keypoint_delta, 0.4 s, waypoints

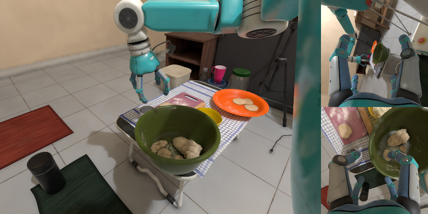R -27 246 453, 19 98 9, -39 16 -91, 82, tips 0 -49 123, 47 0 123, 0 46 123, -47 0 123. L -240 145 20, 88 18 44, 36 37 -86, 126, tips 0 73 123, 73 0 123, 0 -73 123, -73 0 123. Head -46 34. Camera 698, 0 56 83, 100 0 0

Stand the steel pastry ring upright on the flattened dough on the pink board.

R442540546471468564563502547t500500500i502500500m500502500r498500500 L500501500500499500500499500 E500500
